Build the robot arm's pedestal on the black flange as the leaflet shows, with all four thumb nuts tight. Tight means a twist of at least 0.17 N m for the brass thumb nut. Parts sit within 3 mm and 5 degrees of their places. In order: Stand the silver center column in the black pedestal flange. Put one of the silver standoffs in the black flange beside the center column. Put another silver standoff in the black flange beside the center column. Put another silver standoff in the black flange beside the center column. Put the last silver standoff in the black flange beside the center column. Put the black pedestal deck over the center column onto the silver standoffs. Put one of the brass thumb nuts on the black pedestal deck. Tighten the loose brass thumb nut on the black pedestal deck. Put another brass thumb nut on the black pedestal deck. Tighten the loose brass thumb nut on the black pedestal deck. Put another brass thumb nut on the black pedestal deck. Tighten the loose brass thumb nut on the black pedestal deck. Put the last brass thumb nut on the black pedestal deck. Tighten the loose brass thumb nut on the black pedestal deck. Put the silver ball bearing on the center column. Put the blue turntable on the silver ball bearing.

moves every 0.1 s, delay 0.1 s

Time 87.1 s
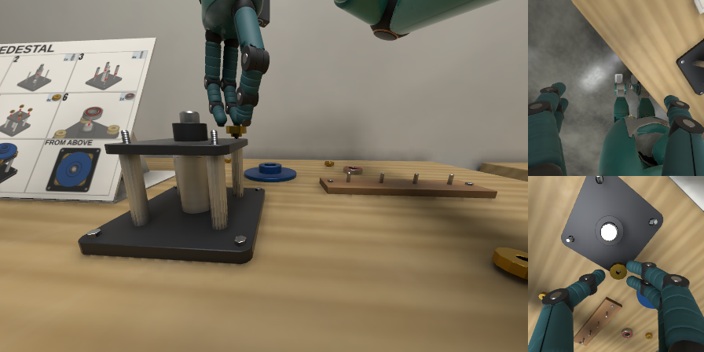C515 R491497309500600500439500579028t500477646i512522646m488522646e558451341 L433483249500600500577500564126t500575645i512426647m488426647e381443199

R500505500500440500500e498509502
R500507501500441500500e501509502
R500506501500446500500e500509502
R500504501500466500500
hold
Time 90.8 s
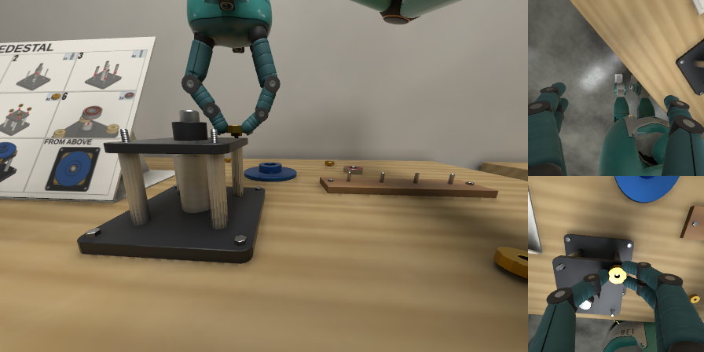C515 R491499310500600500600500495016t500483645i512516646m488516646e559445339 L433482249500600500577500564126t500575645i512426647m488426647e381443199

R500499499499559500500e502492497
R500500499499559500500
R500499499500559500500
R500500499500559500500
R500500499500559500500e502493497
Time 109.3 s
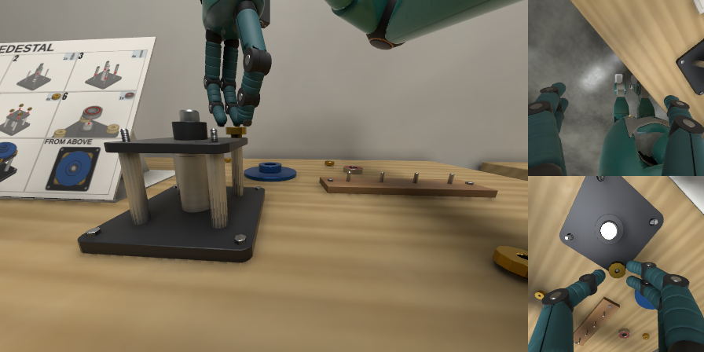C515 R491497310500600500436500577028t500477645i512522646m488522646e557455342 L433482249500600500577500564126t500575645i512426647m488426647e381443200

R500506501500443500500e499508501
R500506501500448500500
R500504500500468500500
R500502500500488500500
hold
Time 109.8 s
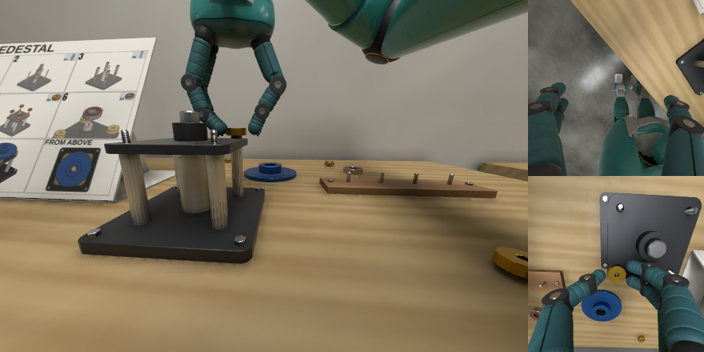C515 R491500310499600500400499497028t500477645i512522646m488522646e556461343 L433482249500600500577500564126t500575645i512426647m488426647e381443199

hold
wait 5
Rt500505500i500495500m500495500
hold
Rt500505500
Rt500501500i500495500m500495500
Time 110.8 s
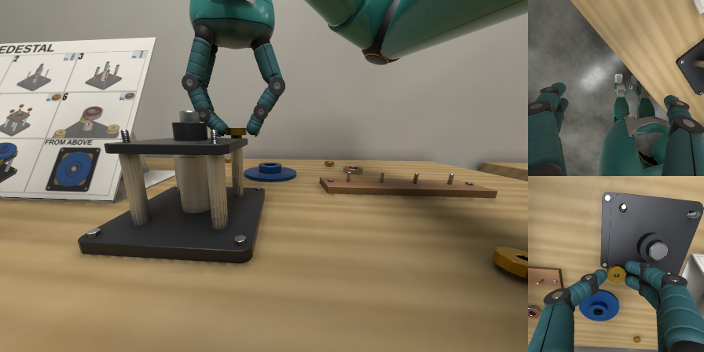C515 R491500310499600500400499495022t500480646i512519647m488519646e556461343 L433482249500600500577500564126t500575645i512426647m488426647e381443199

Ri500495500m500495500
R500501500t500505498i500497499m500497499
Rt500514495i500492497m500492497
Rt500522490i500486494m500486494
R501500500500513499500t500524489i500484493m500483493
R500500500500535499500t500523489i500483493
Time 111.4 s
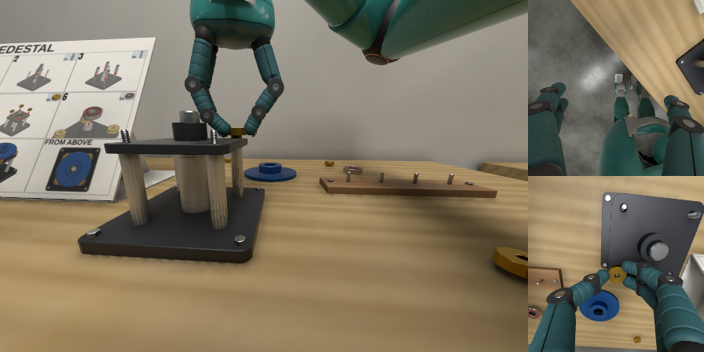C515 R491500310500600500400500497016t500483645i512515646m488516646e556461343 L433482249500600500577500564126t500575645i512426647m488426647e381443199

R500500499500550500500m500482493
R500500500500554500500e503490498
R500500500500555500500m500482492
R500500500500555500500
R500500500500555500500
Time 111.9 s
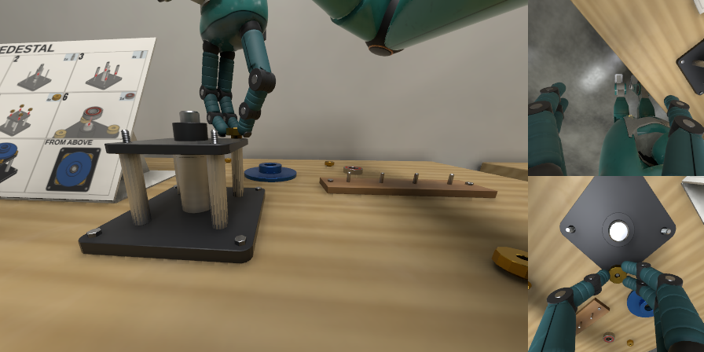C515 R491500310500600500439500579015t500483645i512515646m488516646e557457342 L433482249500600500577500564126t500575645i512426647m488426647e381443199

R500500500500555500500e502490498
R500500500500556500500
R500499500500555500500
R500499500499555500500
R500500500499556500500
